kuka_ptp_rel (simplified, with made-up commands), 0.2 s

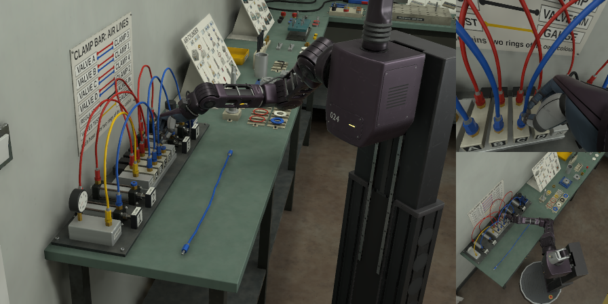R joints -32 45 36 110 25 -60 83, 354 -529 114, 49 11 -87, 24 -97 1, 2, tips 13 29 104, 13 50 104, 6 36 58, -8 34 51, -17 33 46. Torso joints 771. Base. Camera 1131 990 924, -50 -74 -45, -84 55 3

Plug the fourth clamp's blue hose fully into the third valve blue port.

PTP_REL {A1 -3.18, A2 -1.77, A3 2.94, A4 3.97, A5 0.54, A6 -1.14, A7 -0.39}
GRIP(12.0)
SET_thumb({thumb_x 0.2, thumb_y -1.6, thumb_z 0.3})
SET_index({index_x 0.1, index_y 1.2, index_z 0.0})
SET_ring({ring_x 0.0, ring_y 0.3, ring_z 1.0})
SET_little({little_x -0.3, little_y 0.2, little_z 1.0})
